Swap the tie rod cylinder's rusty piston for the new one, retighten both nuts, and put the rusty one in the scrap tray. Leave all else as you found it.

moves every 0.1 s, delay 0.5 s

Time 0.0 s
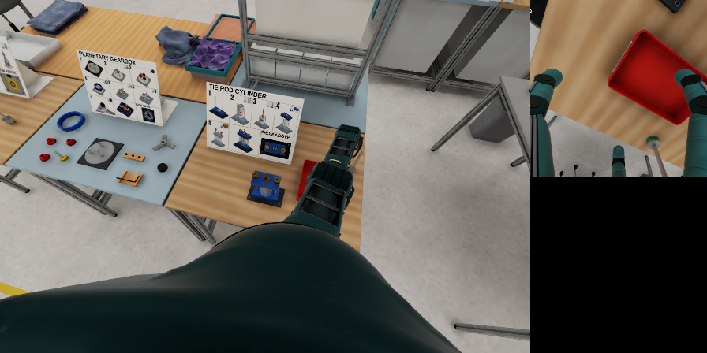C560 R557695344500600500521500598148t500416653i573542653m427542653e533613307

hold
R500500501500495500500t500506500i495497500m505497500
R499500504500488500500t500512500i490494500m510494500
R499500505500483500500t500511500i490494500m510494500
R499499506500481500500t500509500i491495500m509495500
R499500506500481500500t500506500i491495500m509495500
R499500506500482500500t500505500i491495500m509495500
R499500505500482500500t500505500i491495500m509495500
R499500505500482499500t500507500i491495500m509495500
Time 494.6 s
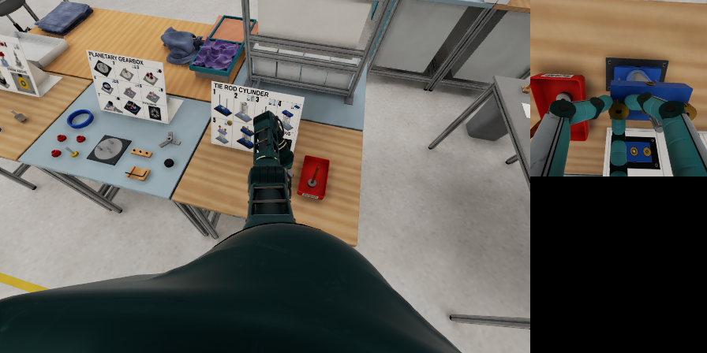C560 R511693361500600500426500567022t500481651i516509652m483510653e499619310

Ri505503501
R499500500500499500500i502501501m499501500
R499499500500492500500t500499500
R500497500500483500500t500499500
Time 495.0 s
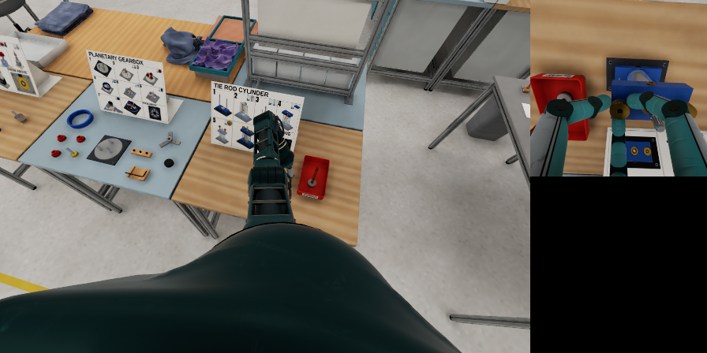C560 R511693361500600500426501567029t500478651i519511651m480512652e499619309

R500498500501467500500
R499499500501453501500
R499500499500446500500
R501500499500448499500
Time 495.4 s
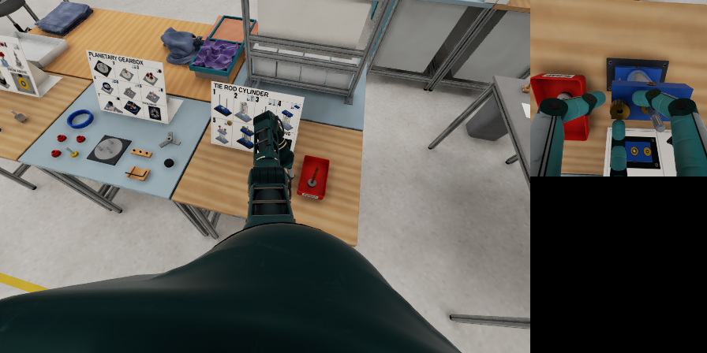C560 R511693361500600500425501566042t500472652i525515652m474515653e499620309

R501502499500460499500
R501503500500475500500
R500503501501488500500
hold
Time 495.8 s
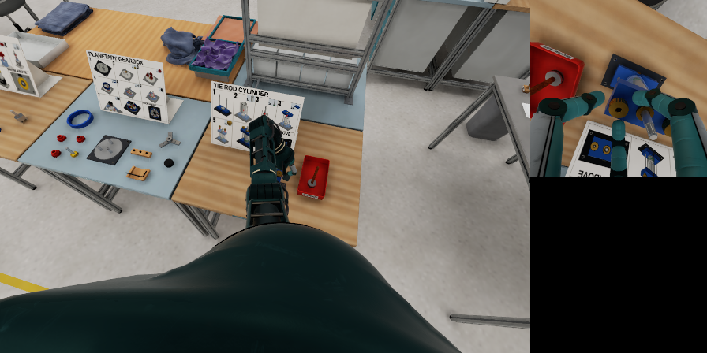C560 R511692361499600500401499516042t500471652i525515652m474515652e497631297

R500500500500500500500
R500500499
Rt500503500i498499500m502499500
Rt500508500i493496500m507496500
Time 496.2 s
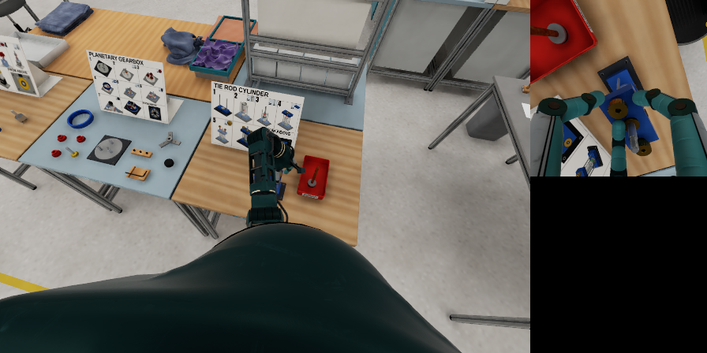C560 R511693361500600499406500465042t500471652i525515652m474515652e498637289

Rt500512500i490494500m510494500
Rt500512500i490494500m510494500
Rt500505500i495497500m506497500
Rt500500499i495497500m499500500
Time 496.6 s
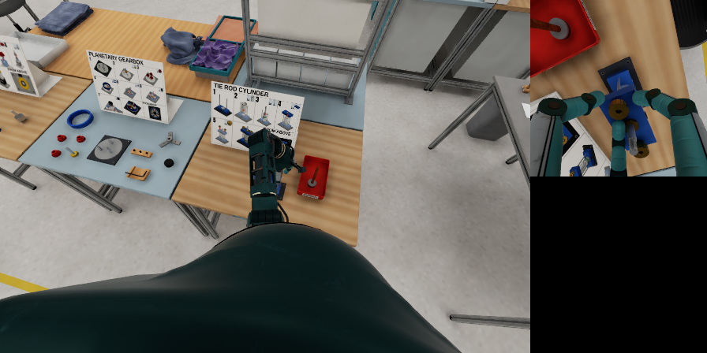C560 R512693361500600500407500464042t500471652i525514652m475515652e498637289

Rt500514493i484490490m517490490
Rt500526485i470483478m531482478
R500500500500502500500m531482478
R500500500500512500500t500523487i474485481m528484481
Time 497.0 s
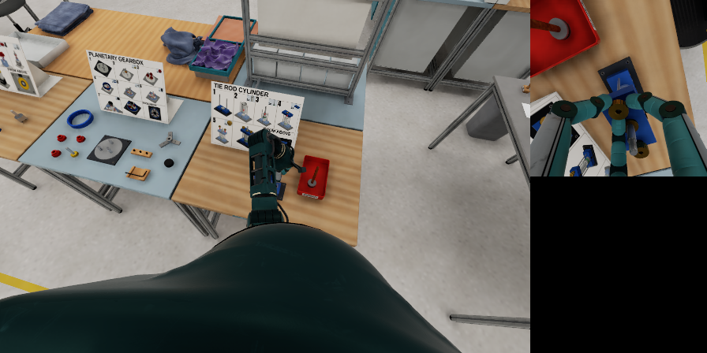C560 R511693361500600500407500464022t500482653i516510653m482510653e498637289

R500500500500523500500
R500500500500528500500
R500500501500530500500
R500500501500530500500
R500500501500529500500t500524486i472484479m529482479
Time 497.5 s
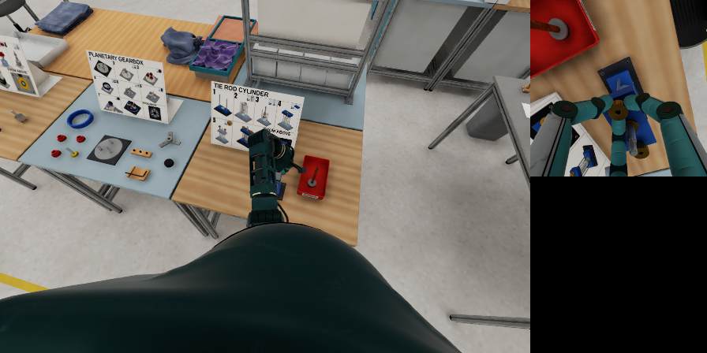C560 R511693361500600500406500467019t500483652i514508652m483510652e498636290

R500500501500529500500t500527484i469482475m533480475
R500499501500529500500t500530481i466480471m536479471
R501499501500529500500t500531480i465480469m537478469
R501499501500527501500m537478469
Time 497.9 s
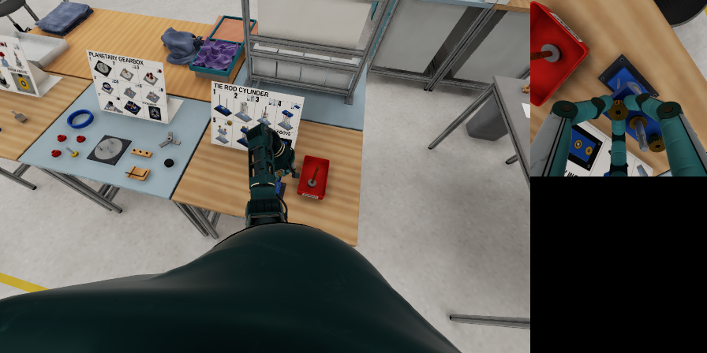C560 R511694361500600500400500503019t500483652i514508652m483510652e497632296

R501499500500517501500
R501499500500506500500
hold
hold
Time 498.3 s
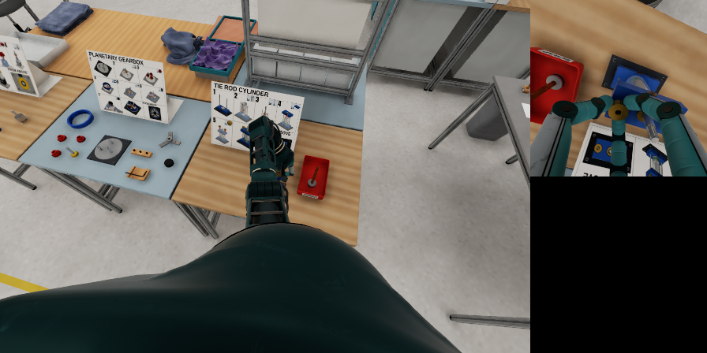C560 R511694361500600500411500545019t500483652i514508652m484510652e498625304

Rt500524486i471484479m529482479
Rt500509496i489494494m511493494
Rt500499500i501500500m500500501
Rt500499500m499501500
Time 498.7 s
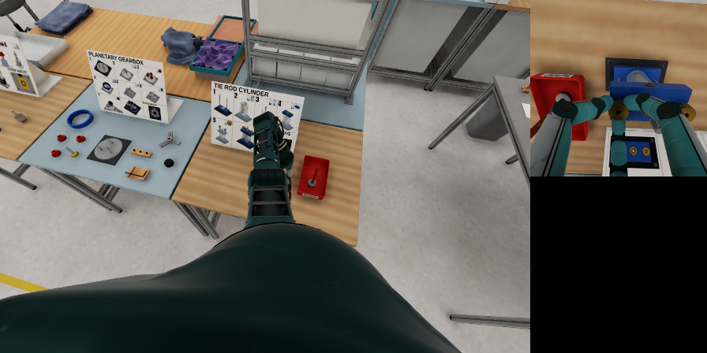C560 R511694361500600500425500567018t500483652i514508652m484509652e499620309

Rt500498500i501500500m499501500
Rt500498499i501500499m499501499
Rt500494499i505503499m496502499
Rt500491500i509505499m492505500
Rt500492501i509505500m494504500
Ri505503501
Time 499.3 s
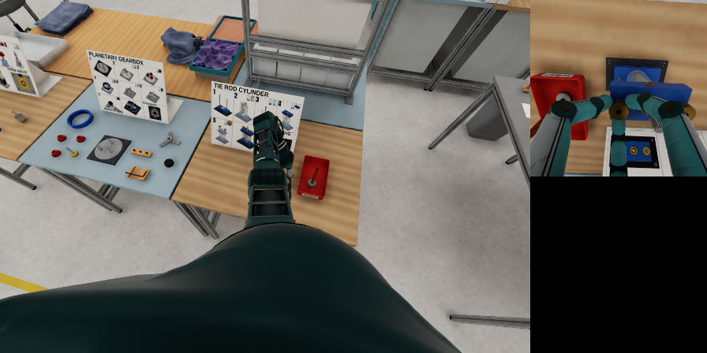C560 R511693361500600500425500566023t500481652i517510653m482510653e499620309

R500500500500499500500
R500499500500493500500
R500497500500483500500
R500498500500467500500
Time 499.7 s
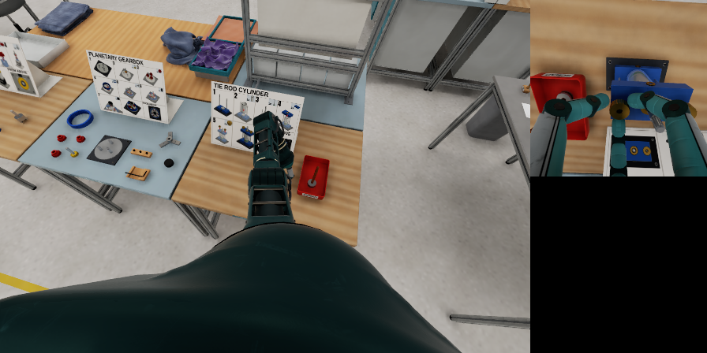C560 R511693361500600500425500566036t500474652i522513652m477513652e499620309

R499499500500453500500
R499500499500447500500
R500500499500448500500
R501502499500460499500
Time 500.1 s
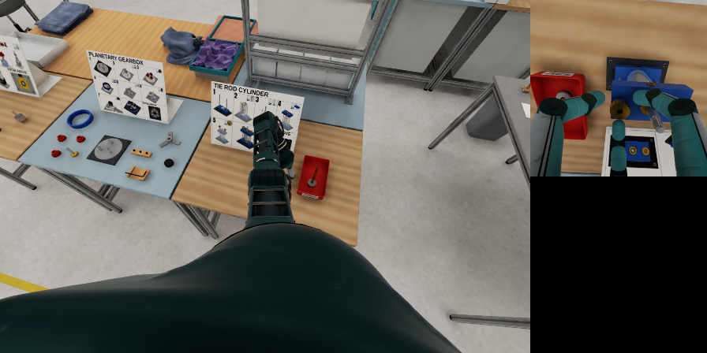C560 R511693361500600500420500561042t500471652i526515653m475515652e499623306

R501503500500475499500
R500503500501488500500
R500501500
hold
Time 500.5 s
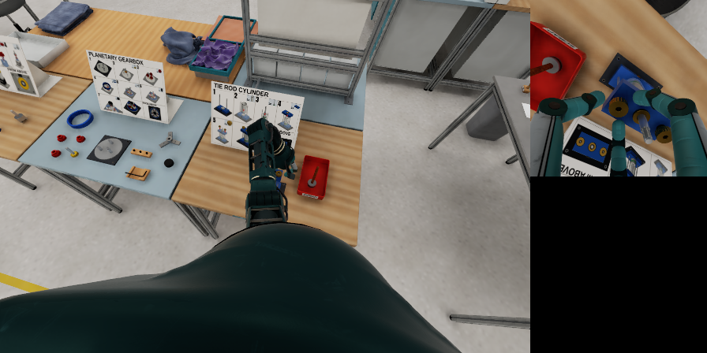C560 R511693361499600500400499496042t500471652i526515653m475515652e498634293

hold
Rt500503500i497498500m502499500
Rt500508500i492495500m507496500
Rt500512500i489494500m510494500
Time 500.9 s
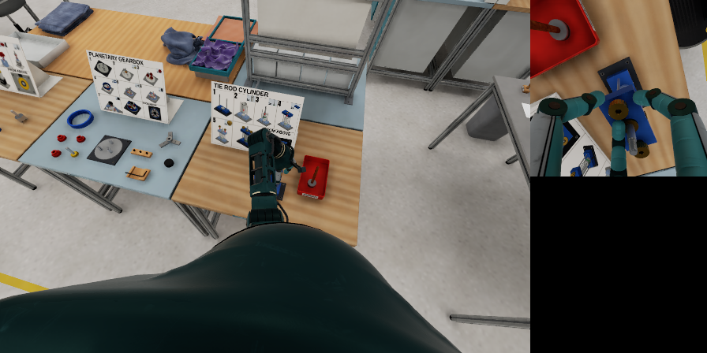C560 R511693361500600500407500464042t500471652i526515653m475515652e498637289

Rt500512500i489494500m510494500
Rt500505500i495497499m506497500
Rm501499499
Rt500514492i482490489m517490489
Rt500525485i470482478m530482478
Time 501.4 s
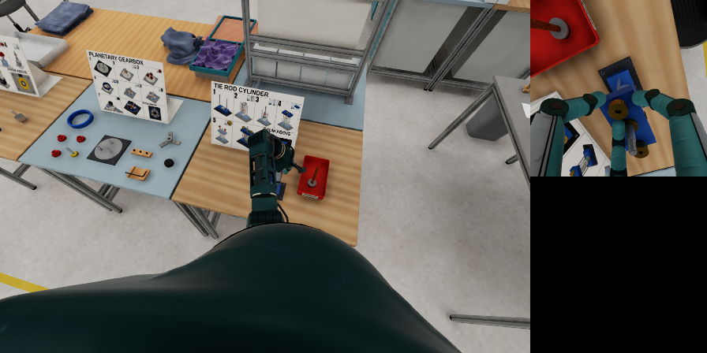C560 R511693361500600500407500464033t500476653i522512653m478513652e498637289

R500500500499502500500t500529481i466480472m535480473
R500499500500512500500t500530480i465480470m536479471
R499499500500523500500t500531479i464479468m537478469
R499499500500528500500i463479467m538478467
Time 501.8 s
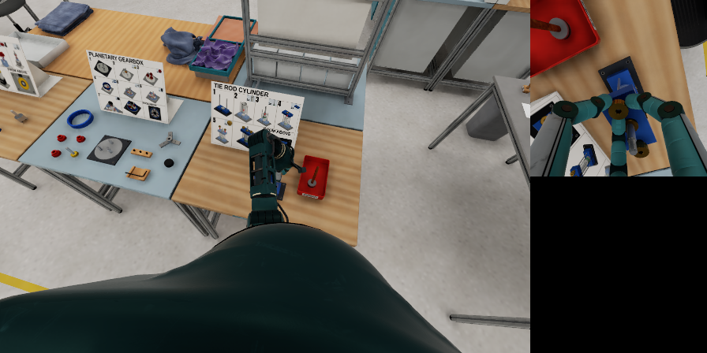C560 R511693361500600501407500464021t500482653i516509653m483510652e498637289

R500499500500529500500t500532478i462478466
R500499500500529500500
R500499500500530500500t500530481i464479470m536479470
R500499501500530500500t500524485i470483477m531482477
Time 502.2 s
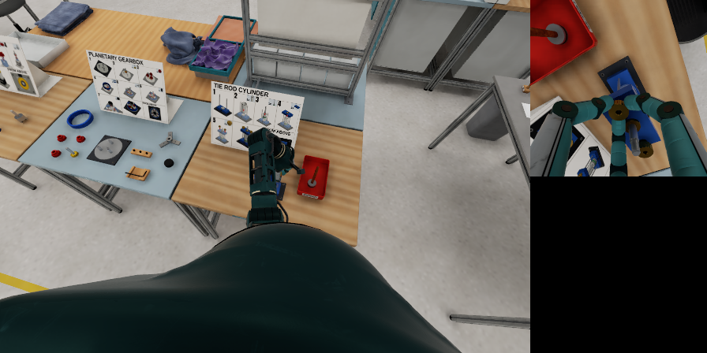C560 R511694361500600500403500476018t500484652i514508652m483510651e498636290

R500499501499529500500t500523487i472484480m529483480
R500499501500529500500t500525485i470483477m531482477
R500499500500527500500t500528482i466481473m534480473
R501499500500517500500t500531479i463479468m537478468
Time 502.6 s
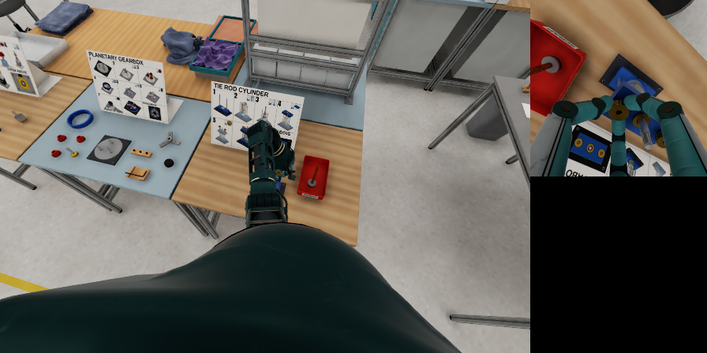C560 R511694361500600500403500525018t500484652i514508652m484510651e498629300

Rt500532478i462478466m539477466
Rt500529481i465480471m536479471
Rt500532478i462478466m539477466
Rt500525485i469482477m531482477
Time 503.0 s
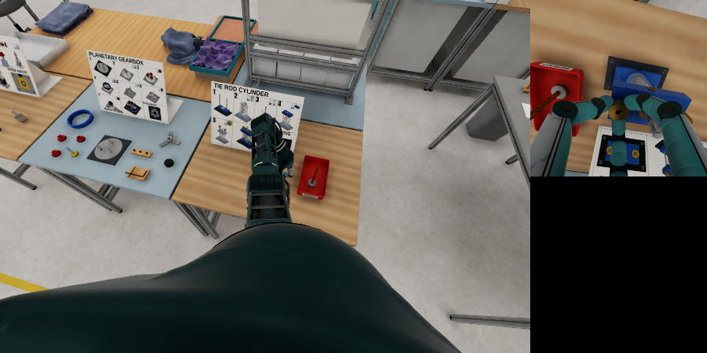C560 R511694361501600500422500563019t500484652i515508652m483510652e499621308

Rt500509496i488493494m512493494
Rt500499500i500500501m500500501
Rt500499500i501500500m499501500
Rt500499499i501501499
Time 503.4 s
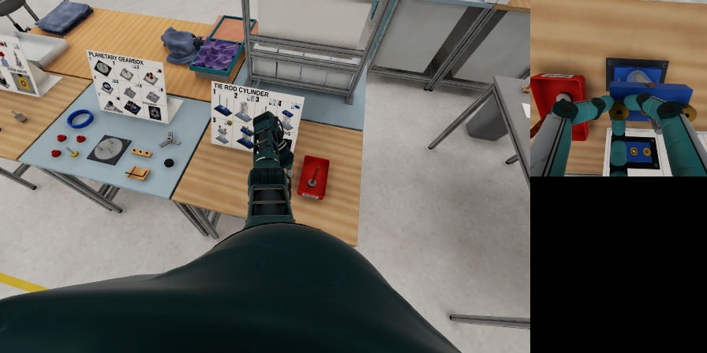C560 R511694361500600500425500566018t500484652i515508652m484509651e499620309

Rt500498499i501501499m499501499
R500500500t500494500i505503499m496503500
Rt500490501i508505500m491505500
Ri508505500m493504501
Ri505503500m497502500
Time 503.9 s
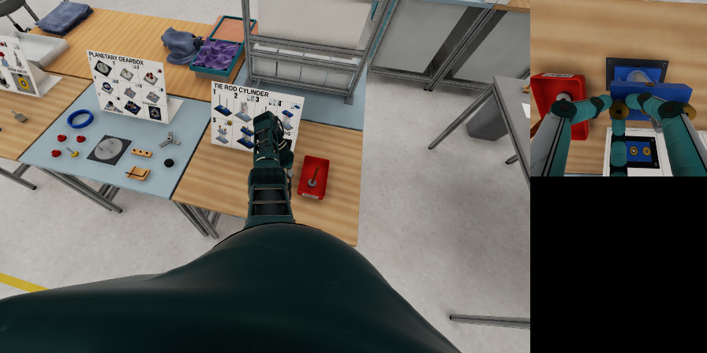C560 R511693361500600500425500566023t500481652i517510653m482511652e499620309

R500500500500499500500i501501500
R500499500500493500500
R500497500500483500500
R500498500500467501500
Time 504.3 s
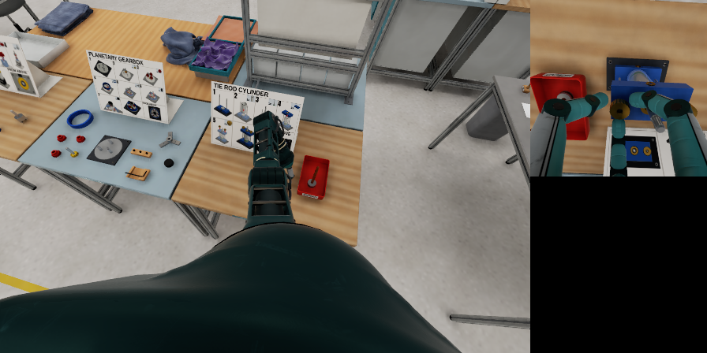C560 R511693361500600500425500567040t500473652i524514652m475514652e499620309

R499500500500453501500
R499500499500446500500
R500500499501448499500
R501501499501460499500
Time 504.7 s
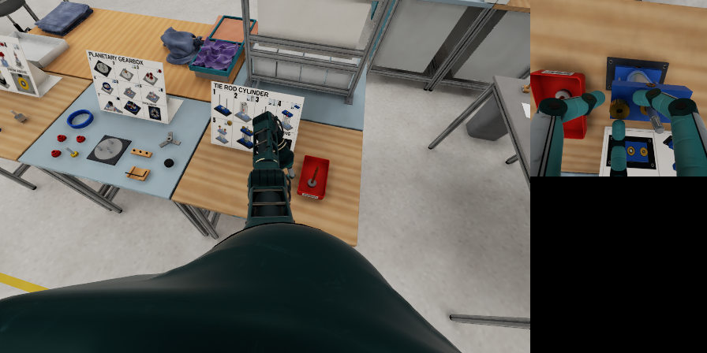C560 R511693361500600500418500557042t500471652i525515652m475515652e498622307

R501503499500475499500
R500503500500488500500
hold
hold
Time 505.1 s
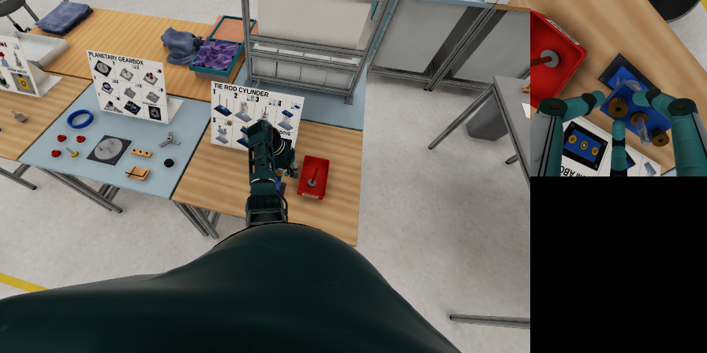C560 R511693361500600500401500487042t500471652i525515652m475515652e498634293

hold
Rt500506500i496498500m504498500
Rt500511500i491495500m509495500
Rt500512500i490494500m510494500
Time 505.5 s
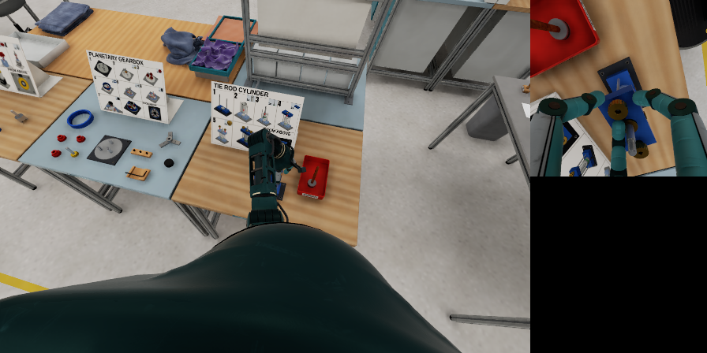C560 R511693361500600500407500463042t500471652i525515652m475515652e498637289

Rt500505500i490494500m510494500
Rt500500499i496497500m501499500
Rt500502499i499500499m502499499
Rt500516493i484490490m518490489
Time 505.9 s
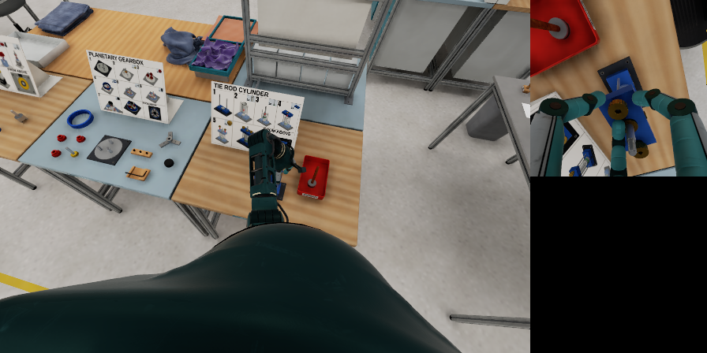C560 R511693361500600500407500464034t500476653i522513652m478513652e498637289

Rt500529485i469482477m533481476
Rt500537475i460477462m542475461
Rt500531480i465480470m537478469
R500499500500507500500t500525485i471483478m531482477
R500499500500518500500t500524486i472484480m530482479
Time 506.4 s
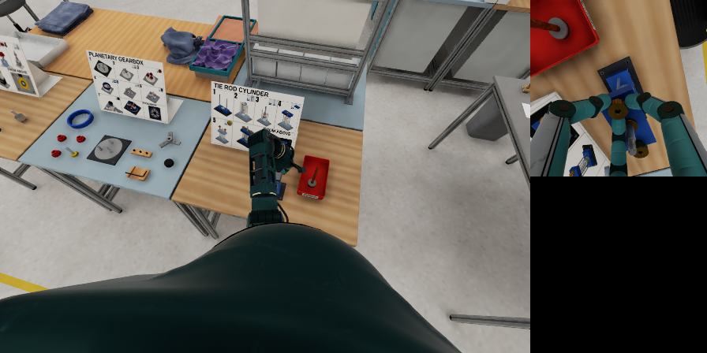C560 R511693361500600500407500464023t500480652i516509653m482510653e498637289

R500499500500526500500m530483479
R500499500500529500500
R500499500500530500500
R500499500500530500500t500525486i471483479m531482478
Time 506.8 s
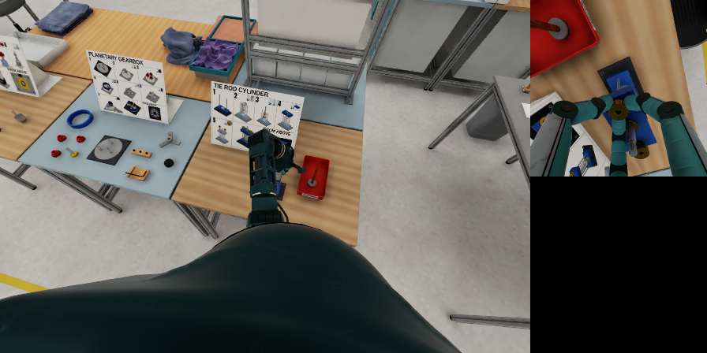C560 R511694361500600500407500464018t500483652i514508651m484509652e498637289

R500499500500529500500t500528483i468482475m534480473
R500499500499529500500t500531480i465480470m537478469
R500499500499529500500t500532479i464479469m538478467
R500499500500530500500
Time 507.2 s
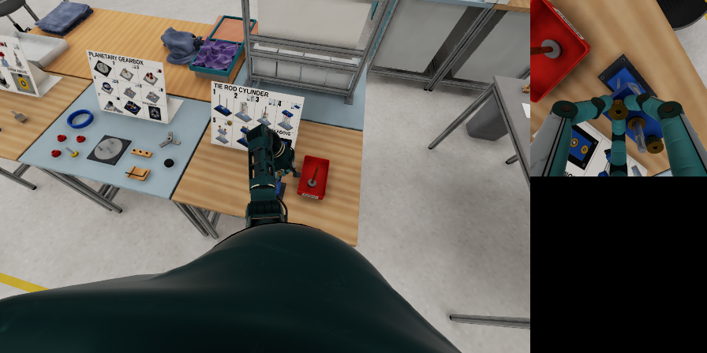C560 R511694361500600500400500503019t500483652i514508651m484509652e497631297

R501499500500523500500
R501499500500511500500
hold
hold
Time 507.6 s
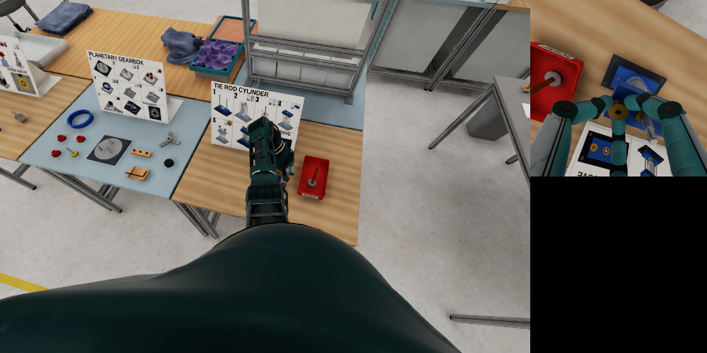C560 R511694361500600500411500545018t500483652i514508651m484509652e498624305

Rt500524486i471483479m530482478
Rt500509496i489494494m511493494
Rt500499500i500500501m500500501
Rt500499500i501500500m499501500
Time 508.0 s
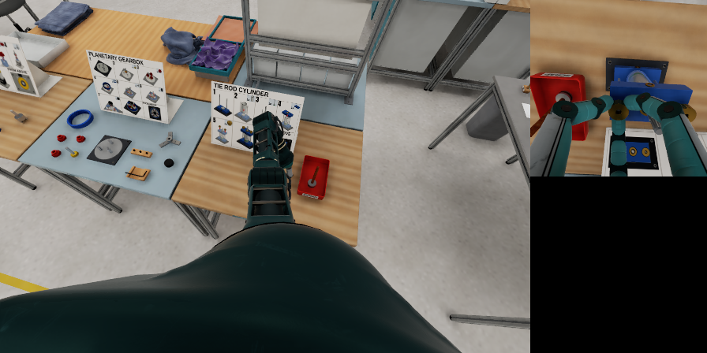C560 R511694361500600500425500566018t500483652i514508651m484509652e499620309

Rt500498500i501501500m499501500
Rt500498499i501501499m499501499
R500500500t500494499i504502499m496502499
Rt500491500i508505499m492505499
Ri508505500m493504500
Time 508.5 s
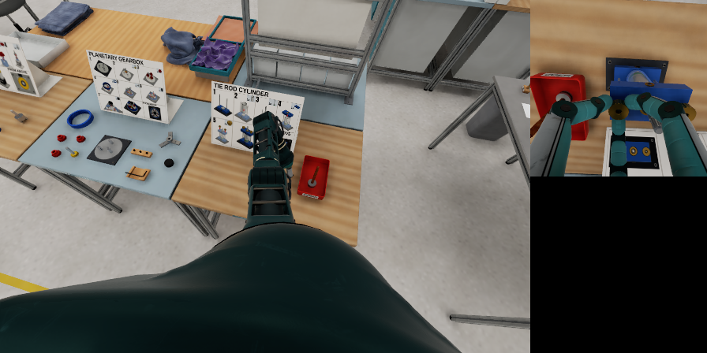C560 R511693361500600500425500566023t500481652i516510653m482510653e499620309

Ri505503501m496502501
R500500499500499500500
R500498500500493500500t500499500
R500497500500483500500
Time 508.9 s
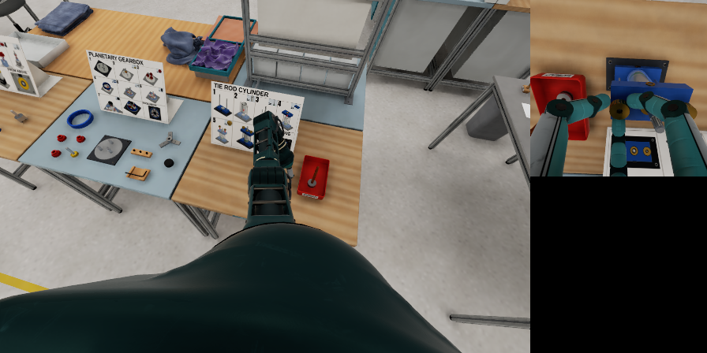C560 R511693361500600500425500567032t500476652i520512652m479512652e499620309

R499498501500467500500
R499500500500453500500
R500500499500446500500
R501500498500448500500
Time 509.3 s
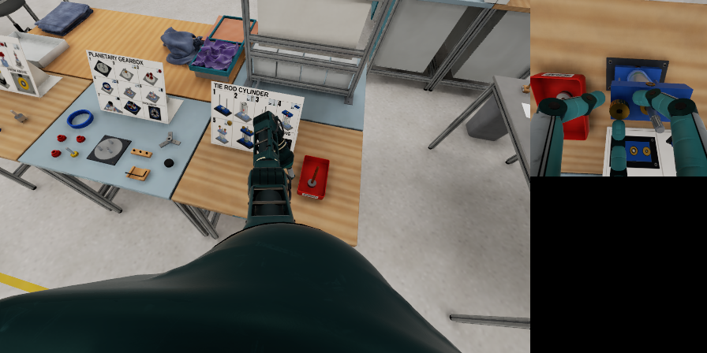C560 R511693361500600500423500563042t500471652i525515653m474515653e499621308

R501501499500460500500
R501503500501475500500
R500503500501489500500
hold
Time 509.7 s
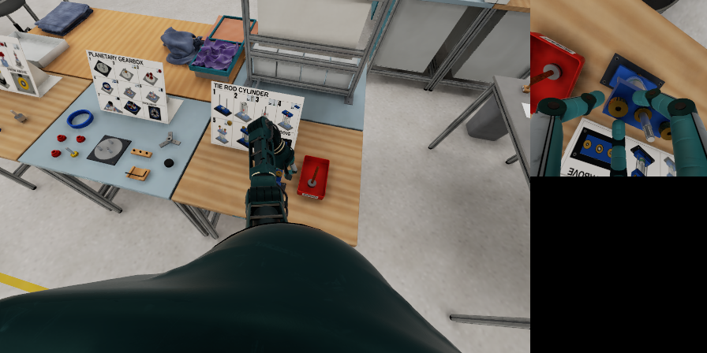C560 R511693361500600500401500516042t500471652i525515653m475515653e497628300

R500500500500500500500
hold
R500500500500501500500
R500498500500508500500
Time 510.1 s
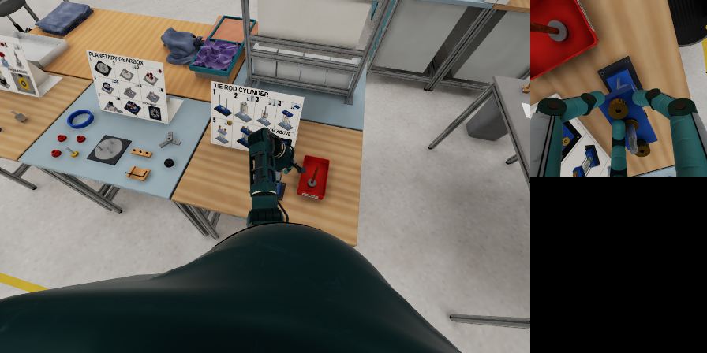C560 R511693361500600500407500464042t500471652i525515653m475515653e498637289

R500497500500516500500
R500498500500528500500
R499500500500537500500
R499499501500541500500
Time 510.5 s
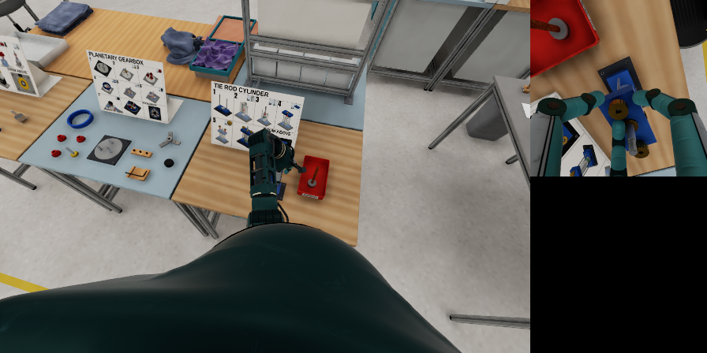C560 R512693361500600500406500465042t500471652i525515653m475515653e498637289

R500499501499542500500
R501499500499542500500
R501500500500541500500
R501501500500532500500
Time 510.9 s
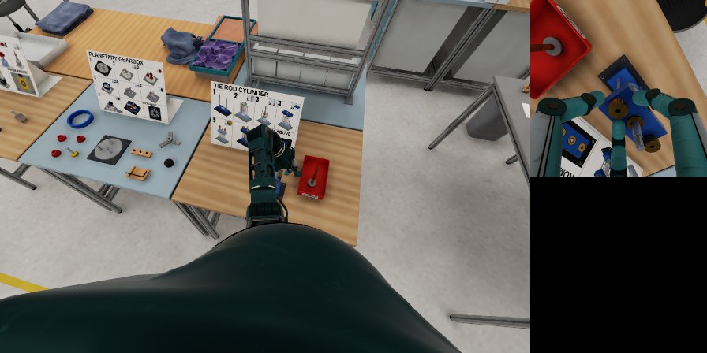C560 R511693361500600501400500503042t500471652i525515653m475515653e497632296

R500502500500522500500
R500502500500511500500
hold
hold
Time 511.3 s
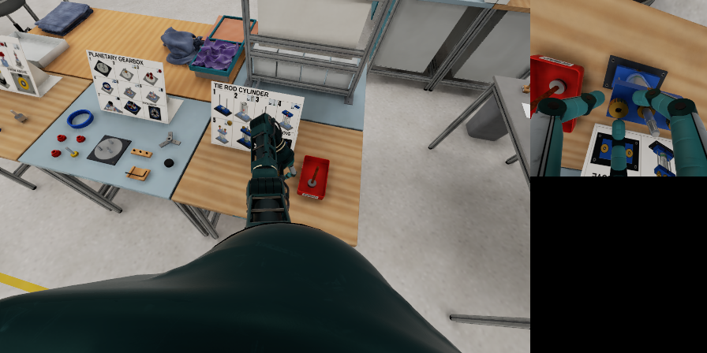C560 R511693361500600500416500555042t500471652i525515653m475515653e498625304

R500500500500500501500
hold
hold
Rt500502501i497498500m503498500
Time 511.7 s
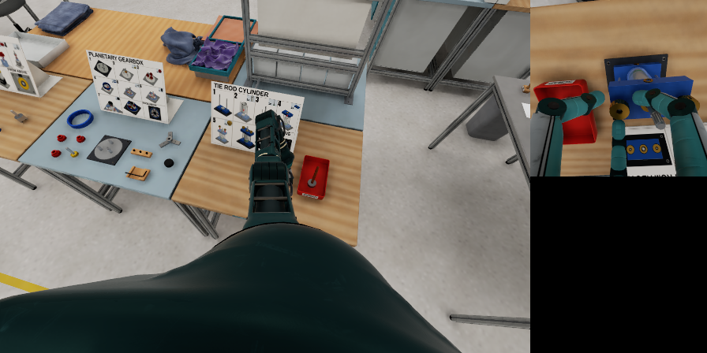C560 R511693361501600500435500576042t500471652i525515653m475515653e500617311

Rt500508501i493496500m508495500
Rt500512500i489494500m511494500
Rt500513500i489494500m510494500
Rt500510496i487493494m513493494
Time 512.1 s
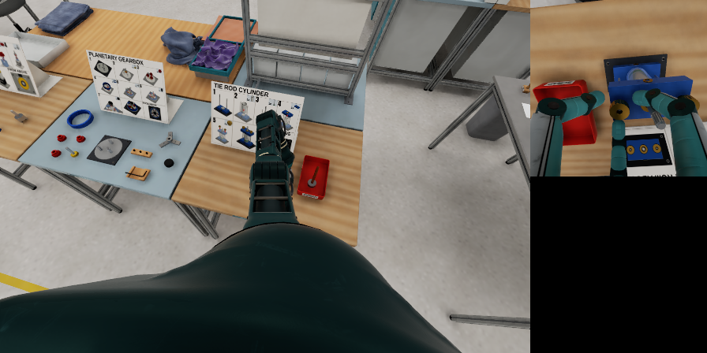C560 R511693361500600500435500576042t500471652i525515653m475515653e500617311

Rt500518489i476486483m526485482
R500500500500497500500t500519487i474485481m527485480
R500499500500483500500t500517490i477487484m525486483
R500499500500468500500t500524485i468482475m532481474
R500498499500461499500
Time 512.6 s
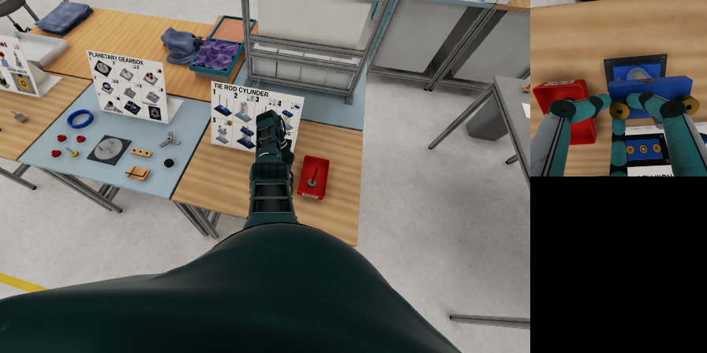C560 R511693361500600500435500576023t500481653i517510653m482510654e500617311

R500498499500459499500t500526484i467481473m533481473
R500498499500459500500t500529481i464479468m537479468
R500498499500459500500t500532478i461477463m540477463
R500498499501458500500
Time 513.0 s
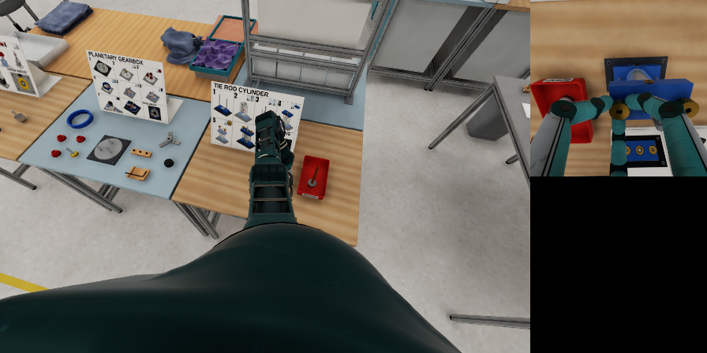C560 R511694361499600500427500568019t500483651i516509652m484509652e499619309

R500498499501461500500
R500498499501476500500t500531478
hold
R500498499500499500500
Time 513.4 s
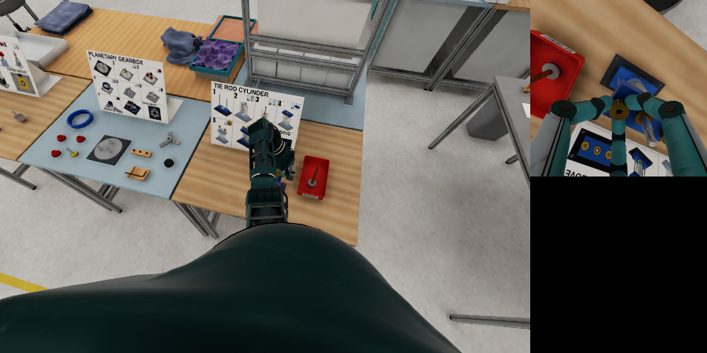C560 R511694361500600499400500508018t500484651i515509651m484509652e497632295

hold
Rt500524485i468482475m533481474
Rt500509496i488493494m513493494
Rt500499500i500500501m500500501
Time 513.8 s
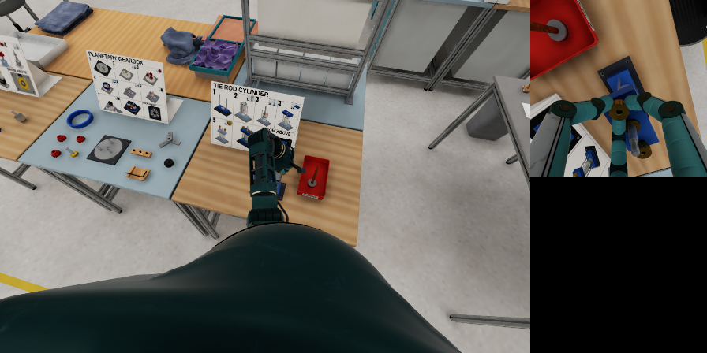C560 R511694361500600500406500465018t500484651i515509651m484509652e498637289

Rt500499500i501500500m499500500
Rt500499499i501501499m499501499
Rt500499499i501501499m499501499
Rt500495500i505503500m495503499
Rt500490501i507504501m492504500
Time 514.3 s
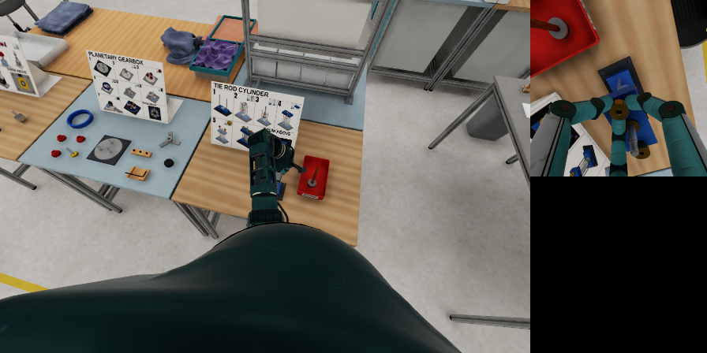C560 R511694361500600500407500464021t500482651i516509652m483510653e498637289

hold
Rt500495501i504502500m496502500
R500500500500501500500i502501500
R500499500500507500500
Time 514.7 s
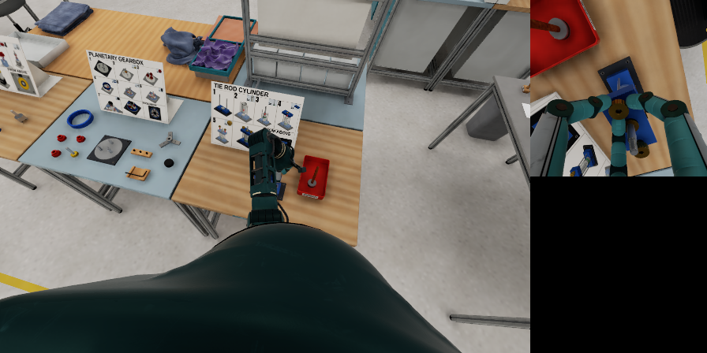C560 R511693361500600500407500464025t500480651i518510651m481511652e498637289

R500497500500516500500
R500497500500528500500
R500499500500537500500
R499500501500541500500
